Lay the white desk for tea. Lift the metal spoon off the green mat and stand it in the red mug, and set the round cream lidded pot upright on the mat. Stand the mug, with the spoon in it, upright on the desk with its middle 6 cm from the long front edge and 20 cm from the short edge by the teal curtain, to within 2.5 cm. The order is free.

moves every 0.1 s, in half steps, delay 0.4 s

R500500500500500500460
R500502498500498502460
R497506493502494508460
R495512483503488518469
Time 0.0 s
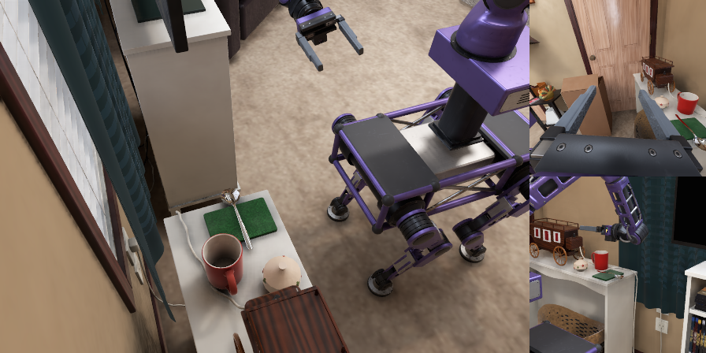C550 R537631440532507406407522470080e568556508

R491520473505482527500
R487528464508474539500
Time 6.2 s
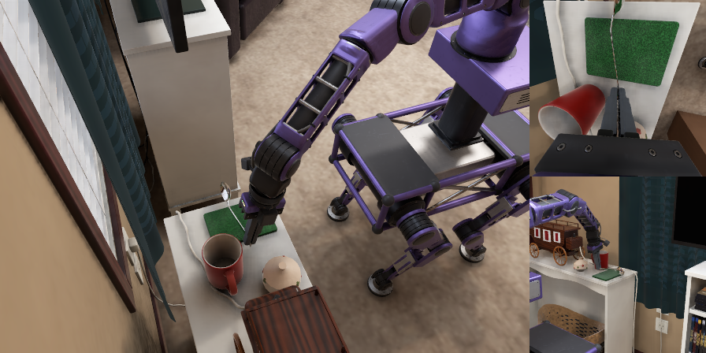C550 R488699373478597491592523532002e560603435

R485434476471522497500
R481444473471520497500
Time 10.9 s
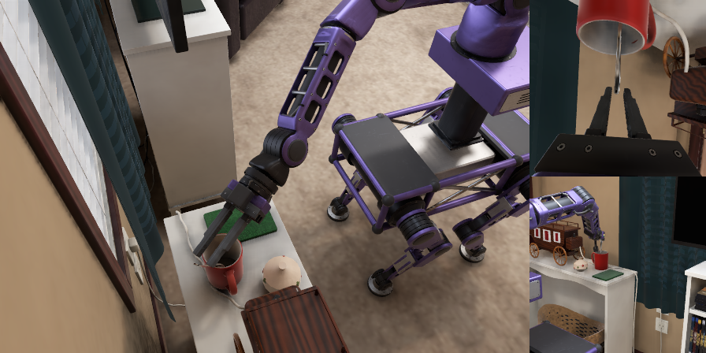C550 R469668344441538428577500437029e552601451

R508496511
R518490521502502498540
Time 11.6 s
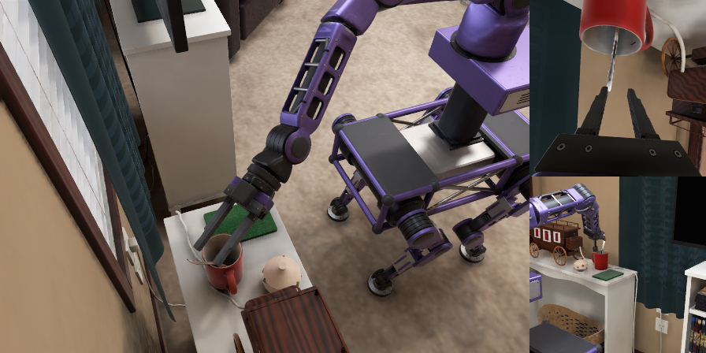C550 R471667346441538429577500436043e552597453

R556516514528504476500
R558514513528504476500
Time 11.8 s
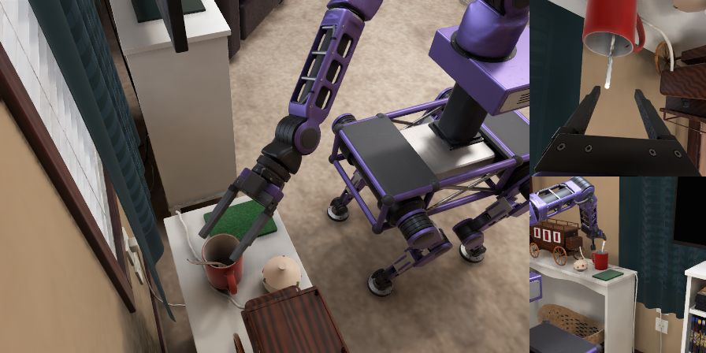C550 R476666350442543431577500436071e554589454

R558514513526504477500
R556514514526504477500
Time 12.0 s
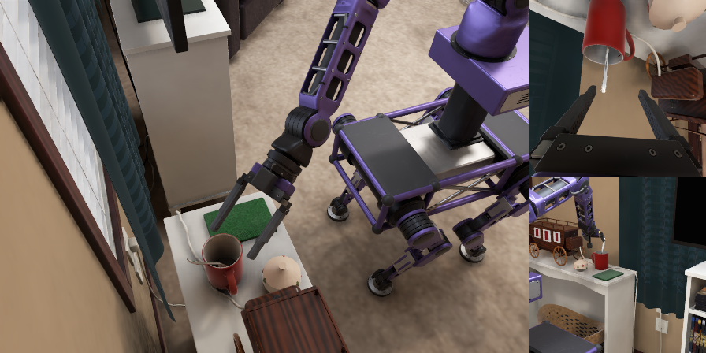C550 R483667352445553435576499435080e559580449

R558514513528504474500
R558514513528504476500
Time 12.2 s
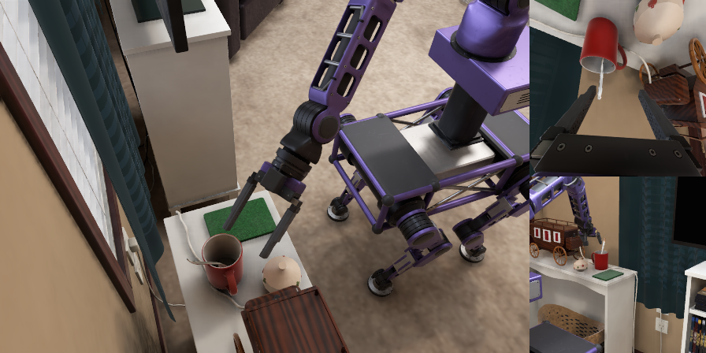C550 R489669353450564442575499434080e565574443

R558520513526504477500
R547540509521502482500
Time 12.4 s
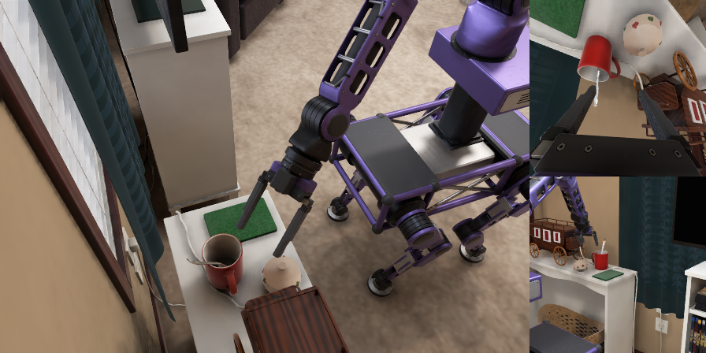C550 R495671355455573449574499433080e572570437

R532560506517502484500
R516558501
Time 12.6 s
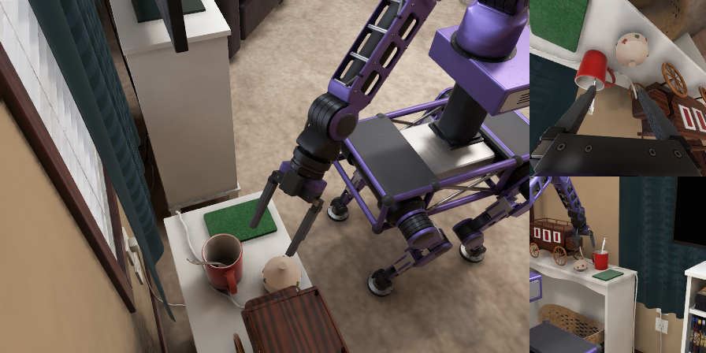C550 R501672356461581457573499432080e578568431

R506542499
R502522500
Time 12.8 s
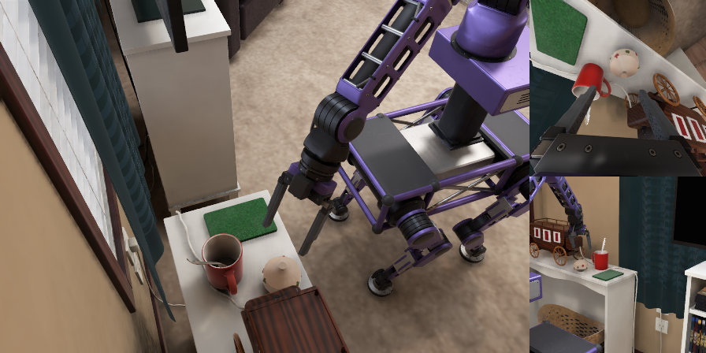C550 R507674358468588465572499431080e583568427

R500506498500500500500
hold
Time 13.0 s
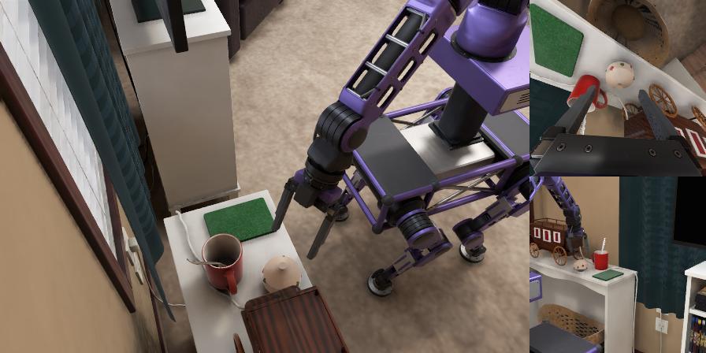C550 R511680359473592472572500430080e583572423

hold
R498514498
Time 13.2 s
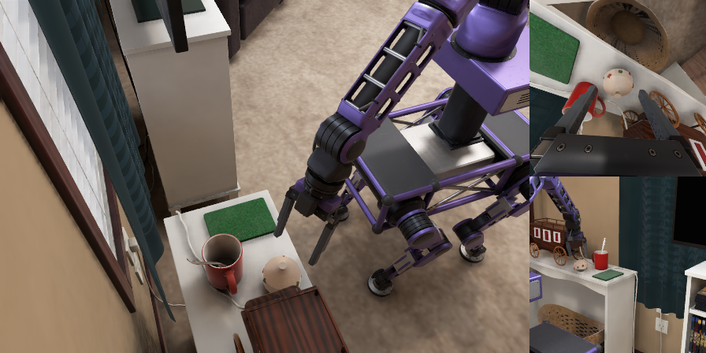C550 R512685359474593473572500430080e583575422

R495528495
R492542491
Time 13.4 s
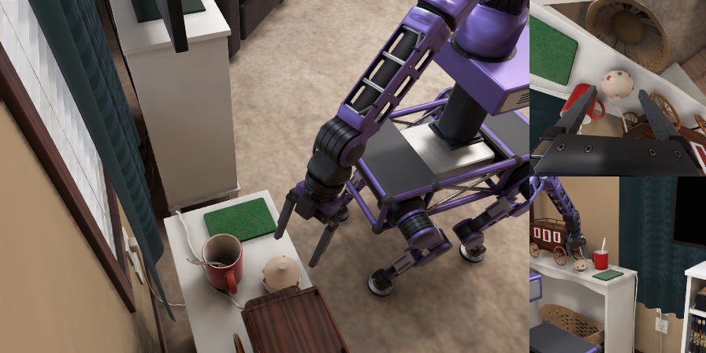C550 R512686358474593473572500430080e582575422

R491546487
R487546486
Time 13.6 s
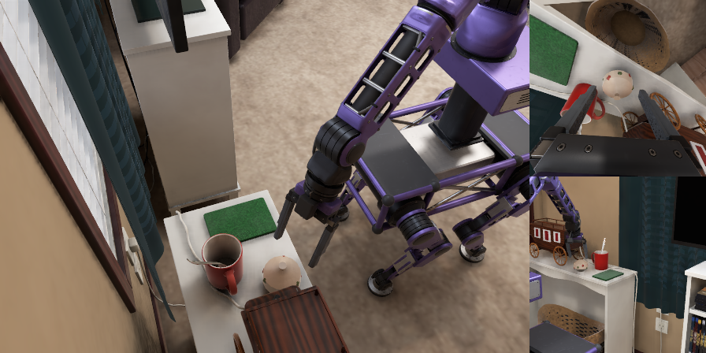C550 R512686358474593473572500430080e582575422

R485540485
R485532485
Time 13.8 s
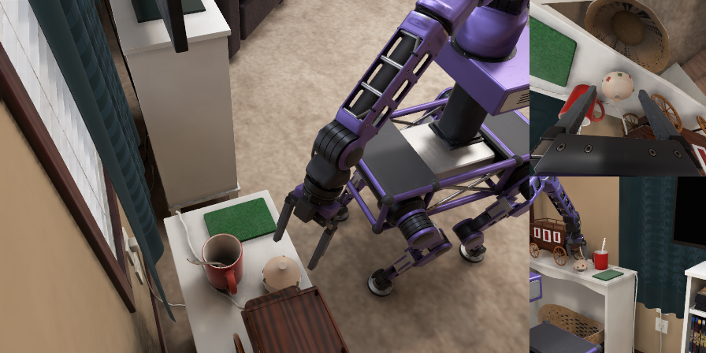C550 R511689358474593473572500430080e582578421

R485526485
R485520485
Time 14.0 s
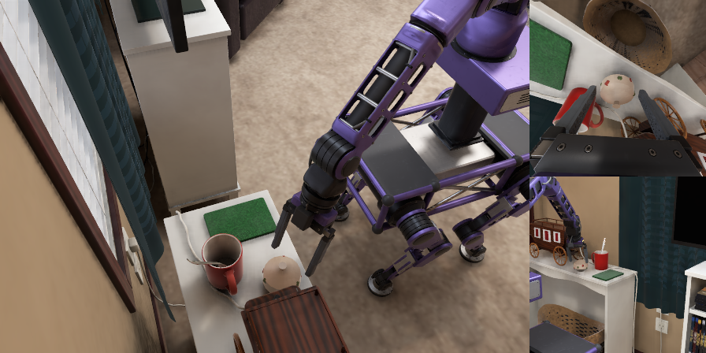C550 R510694357474593473572500430080e580582420

R487516486
hold
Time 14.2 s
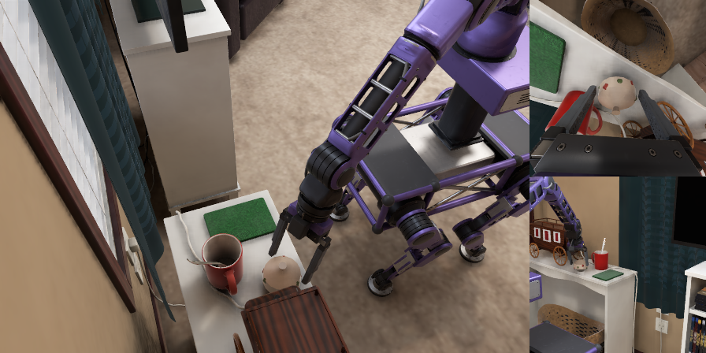C550 R509698355474593473572500430080e579588419

R498504498
hold
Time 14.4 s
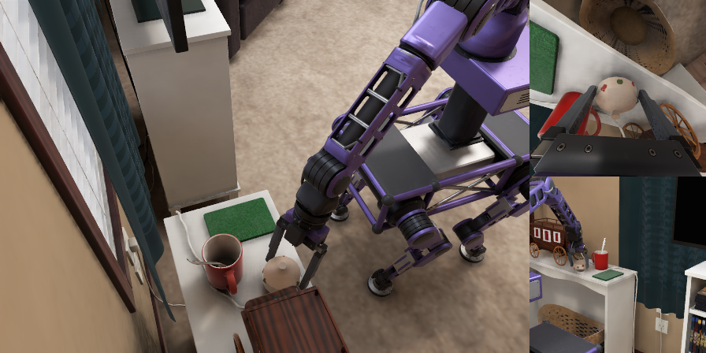C550 R507701353474593473572500430080e578592418

R500500500500500500460
R500500500500500500490
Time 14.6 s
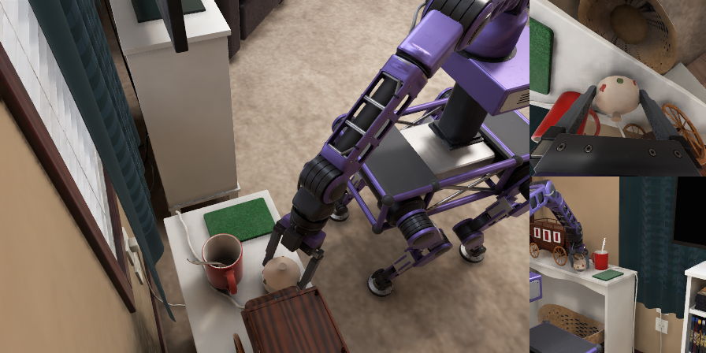C550 R506703352474593473572500430080e577596417

R500496500500500500490
R500484502500500500490
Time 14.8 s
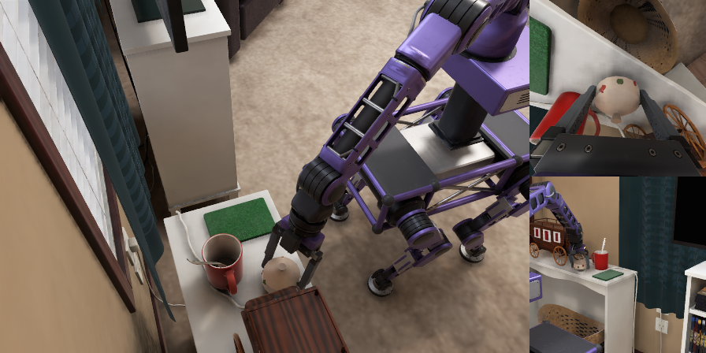C550 R505703351474593473572500430080e577596417

R502468502
R502462502
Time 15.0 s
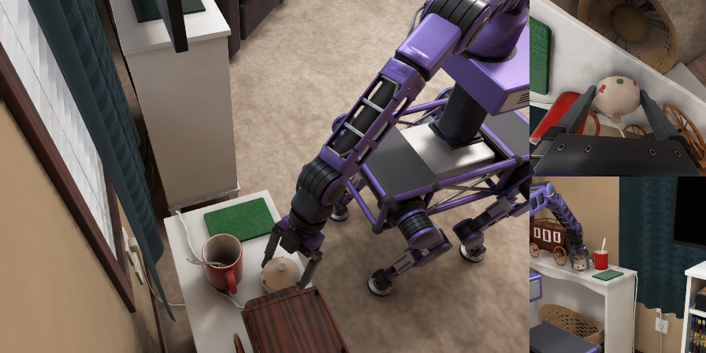C550 R505703351474593473572500430079e577596417

R503464504
R501476504
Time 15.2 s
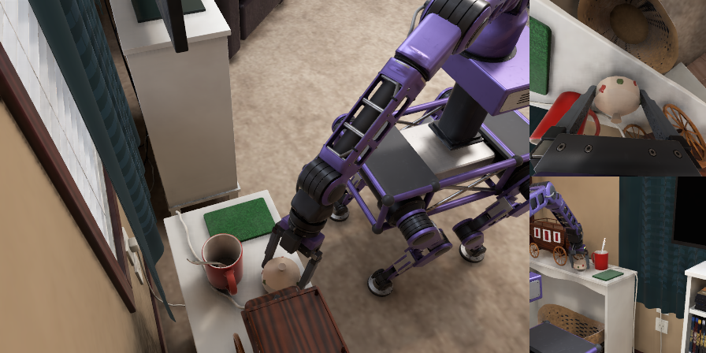C550 R505703351474593473572500430079e577596417

hold
hold
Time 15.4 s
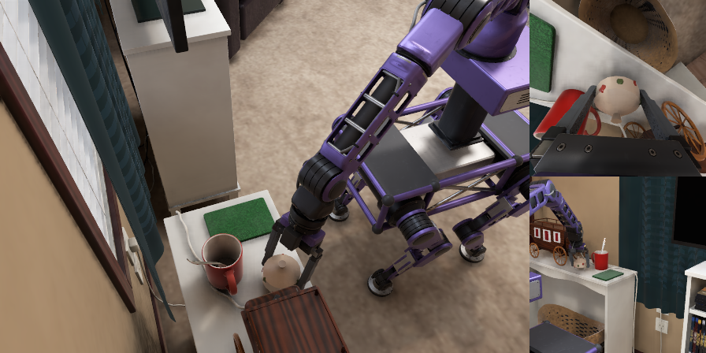C550 R505700352474593473572500430079e578593418

hold
hold
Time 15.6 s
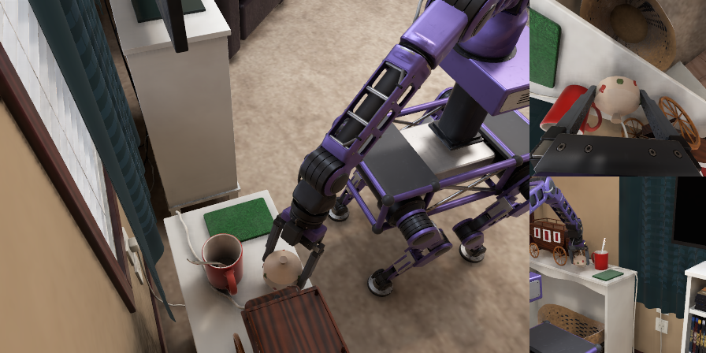C550 R506696352474593473572500430079e578590418

R497498515500502500500
R490496534500506500500
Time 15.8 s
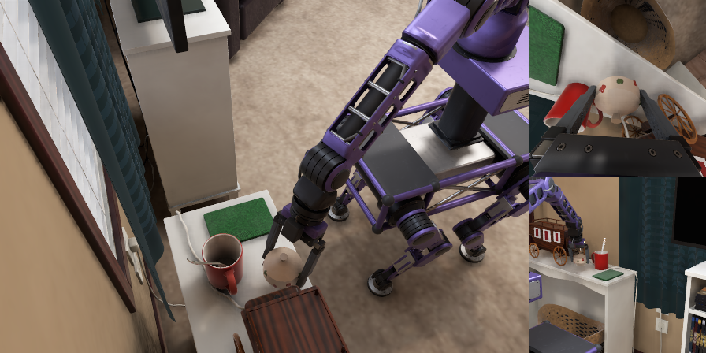C550 R506695352474593473572500430079e578589419

R479490561500510500500
R471490583500514500500
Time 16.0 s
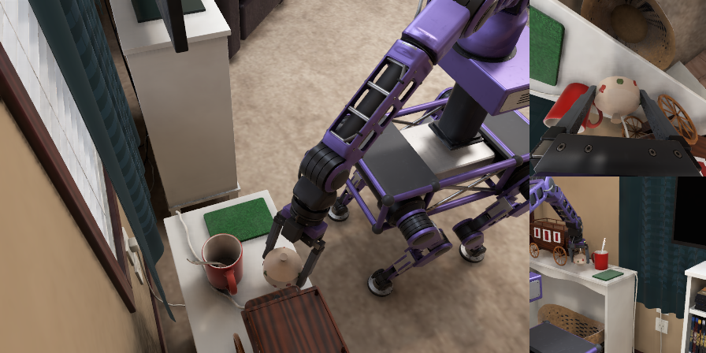C550 R506695352474593473572500430079e578589419

R459492593500516500500
R449496593500516500500
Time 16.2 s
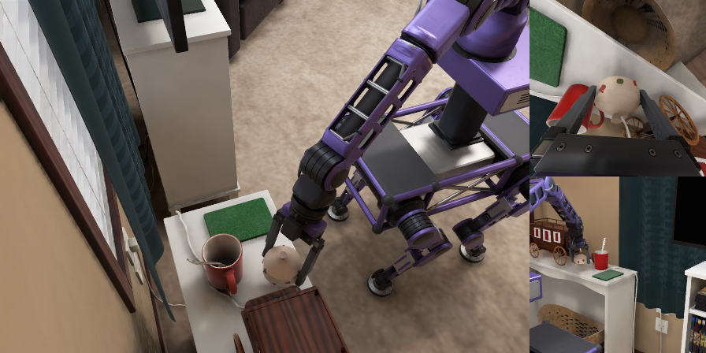C550 R505695354473593473571500429079e578589419

R439500585500516500500
R434508578500516500500
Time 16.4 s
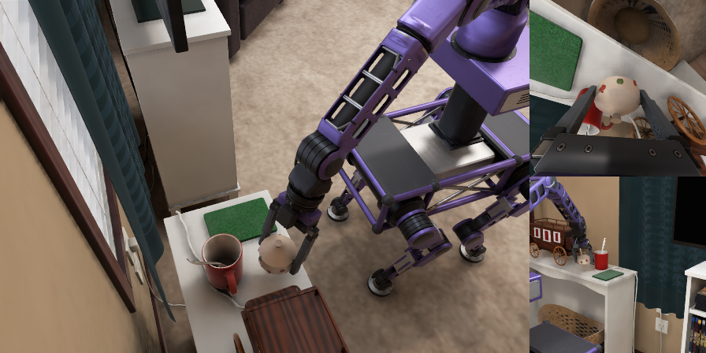C550 R503694362472593474568500426079e577585421

R443520562502514500500
R456530547502510500500
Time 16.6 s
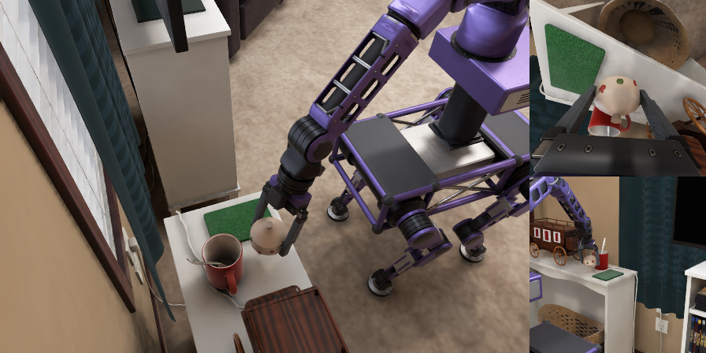C550 R498693372471592476563500422079e575581425

R478530523
R491528508
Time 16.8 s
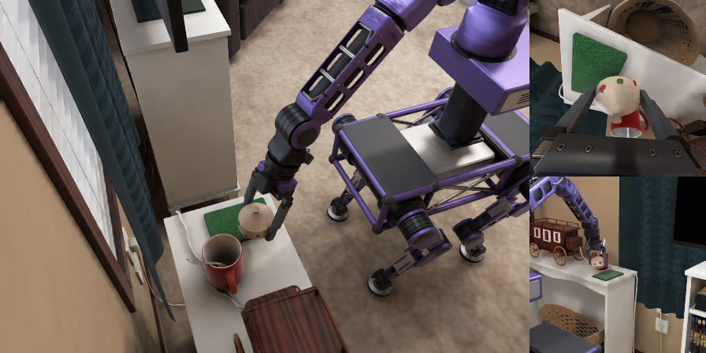C550 R491693381469592478558500419079e571581430

R500518500
hold
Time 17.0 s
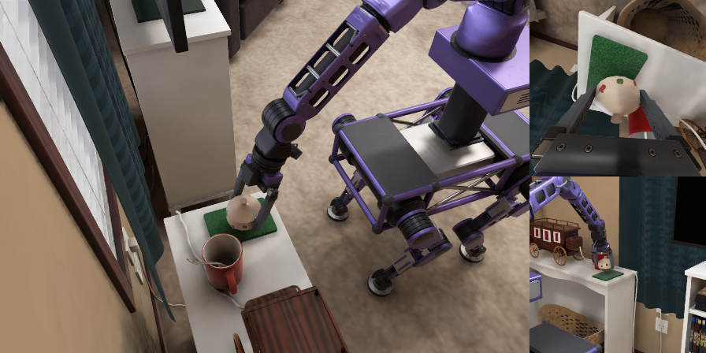C550 R485696387469593480554500416079e568584432

R500500500
hold
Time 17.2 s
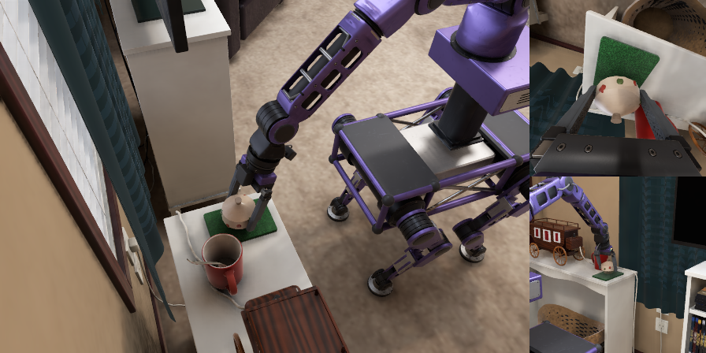C550 R483699389468593480553500415079e565587434

R500500500500500500514
hold
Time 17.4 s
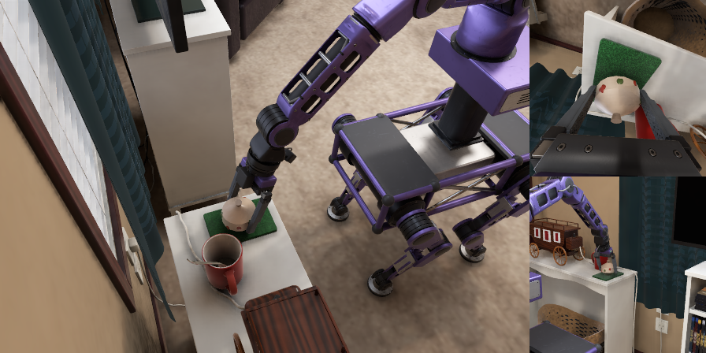C550 R483701389468593480553500415079e565588433

hold
R507492505
R514478510
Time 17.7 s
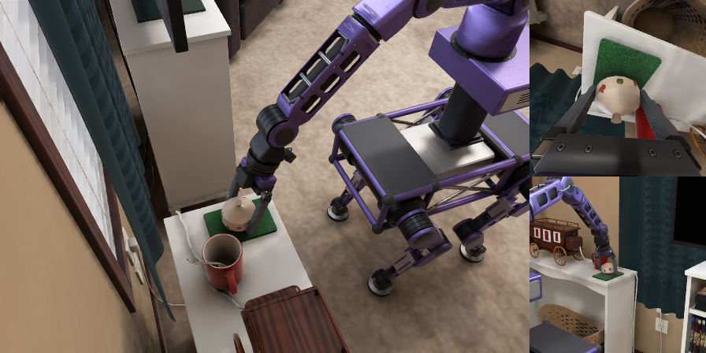C550 R483701389468593480553500415079e565588433

R518456511
R520438510
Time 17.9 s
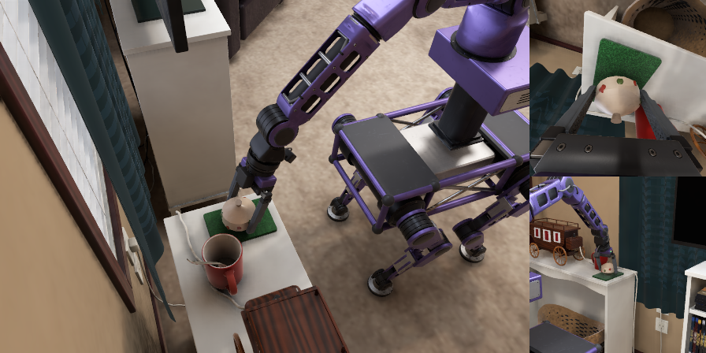C550 R483701389468593480553500415080e565588434

R514424497496496503500
R504422481495490505500
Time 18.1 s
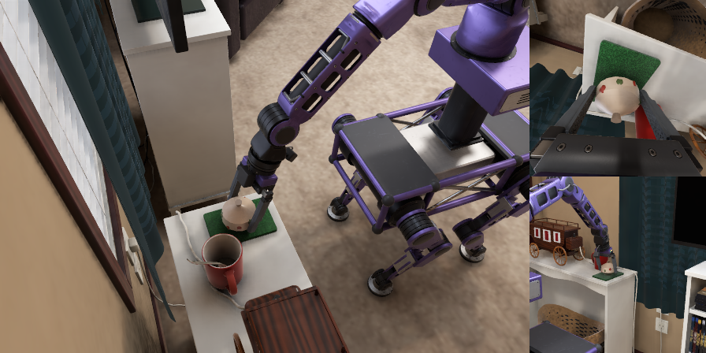C550 R484700390468593480553500415080e565587434

R492444457492482510500
R484470436488474512500
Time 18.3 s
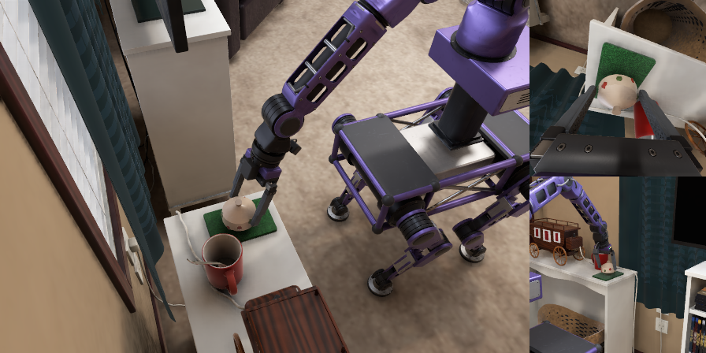C550 R486694391468593480553500415080e567582435

R480486427486472513500
R480490427487472515500
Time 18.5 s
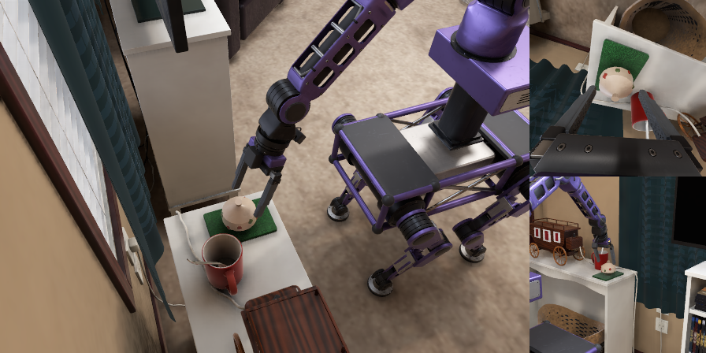C550 R487686390467592478555500417080e569575436

R480500428489472514500
R481508432488476512500
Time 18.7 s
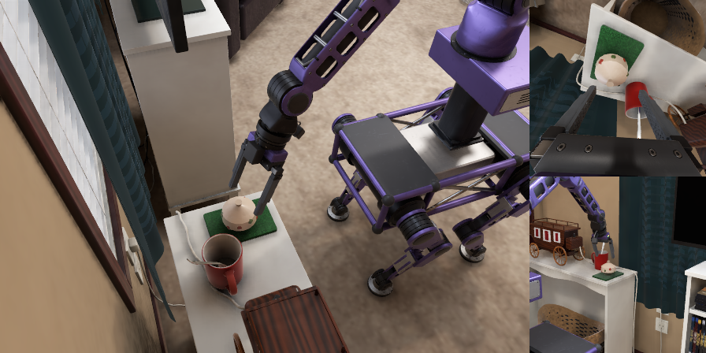C550 R486680385465590472562499421080e570572438

R486510448491484508500
R490506469495490505500
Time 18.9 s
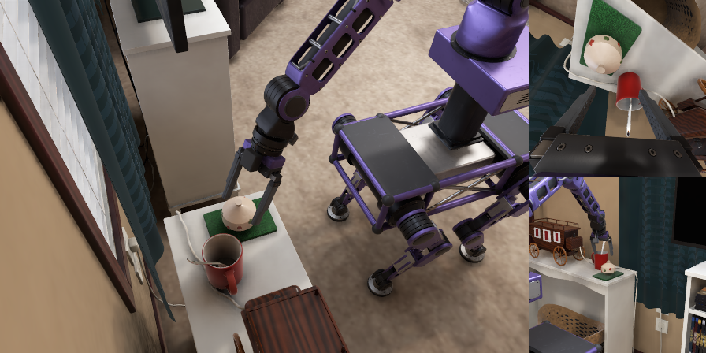C550 R484679377464586464570499428080e567574440

R497504486
hold
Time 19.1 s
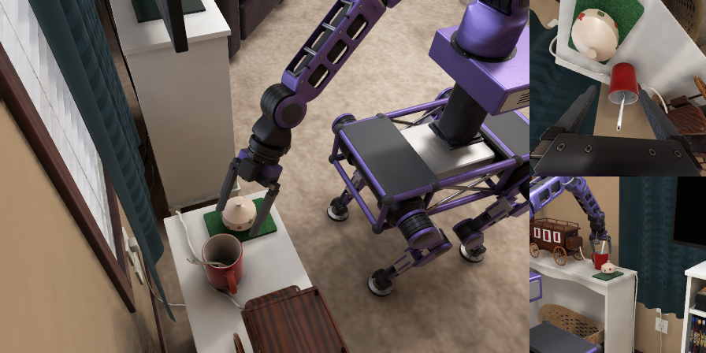C550 R482679369464583457577500436080e564578441

R500500500498500500500
hold
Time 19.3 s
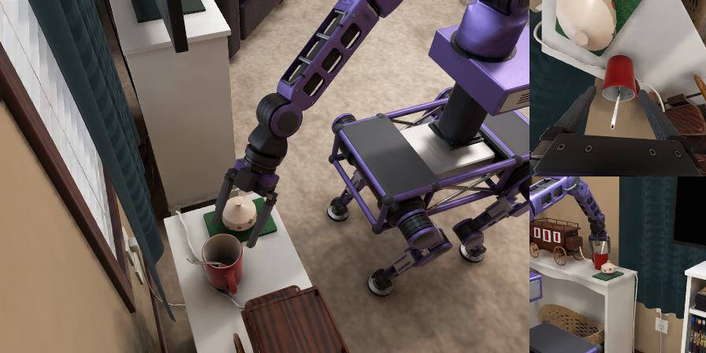C550 R480680364464581453580500440080e562583441

R500500500
hold
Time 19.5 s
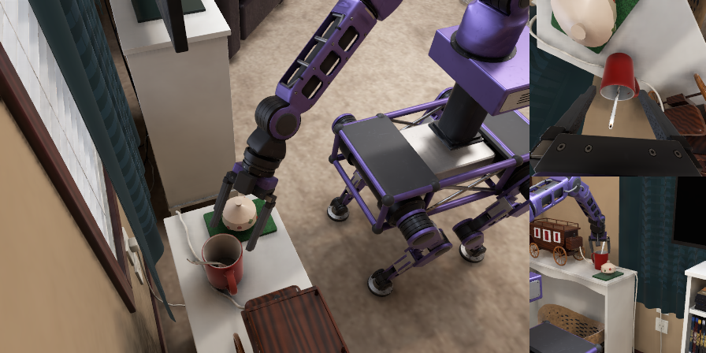C550 R480681363465580452581500441080e561584441

hold
R499516496
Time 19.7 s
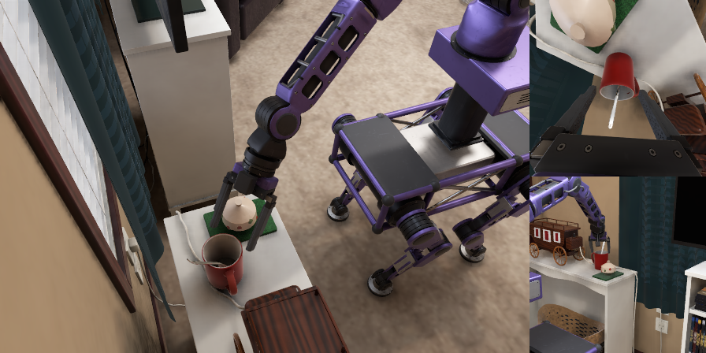C550 R480681363464580452581500441080e561584442

R496532491
R493544485
R488544482
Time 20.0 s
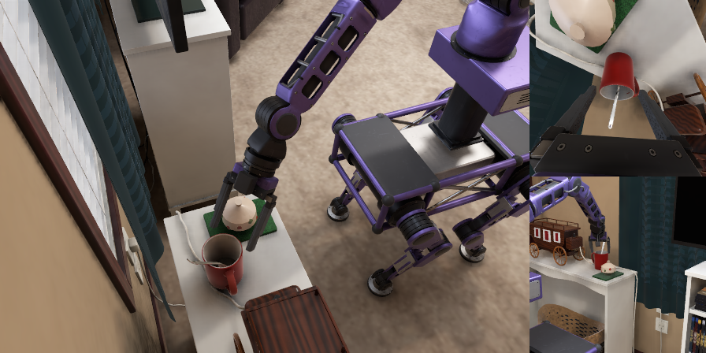C550 R480681363464580451581500441080e561584442

R486538478
R483528477
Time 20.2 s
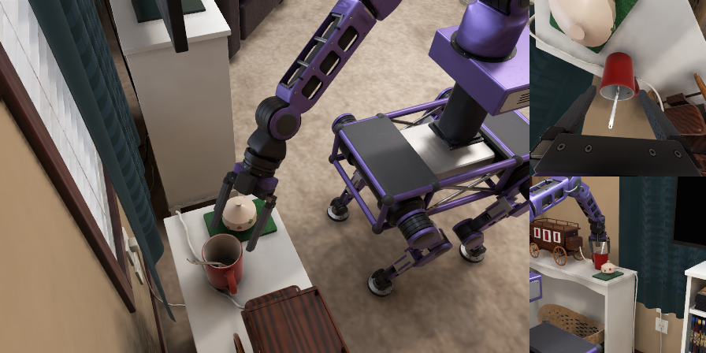C550 R480682363464580451581500441080e561585442

R486524478
R488520482
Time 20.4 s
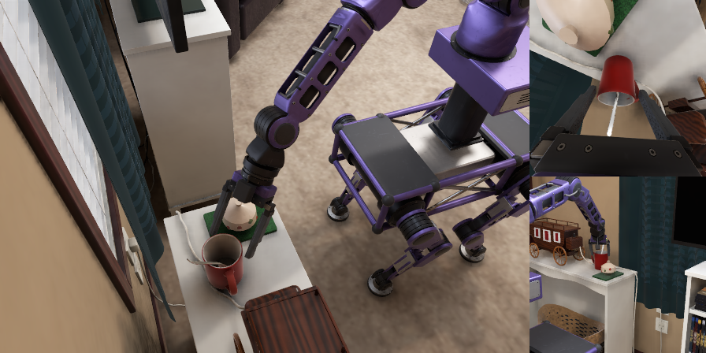C550 R479686361465580452581500441080e560590440

R492510489
hold
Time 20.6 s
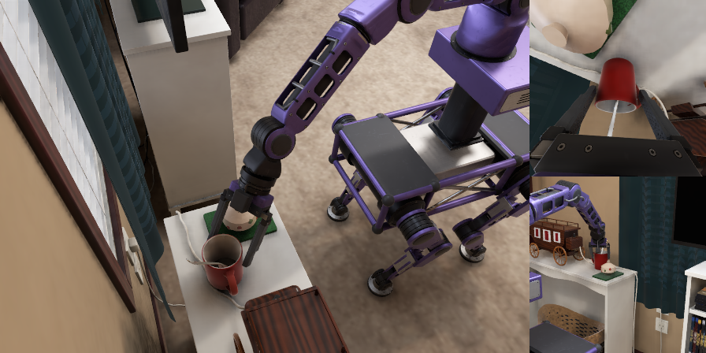C550 R478691359464580452581500441080e560596438

hold
R500500500500500500460
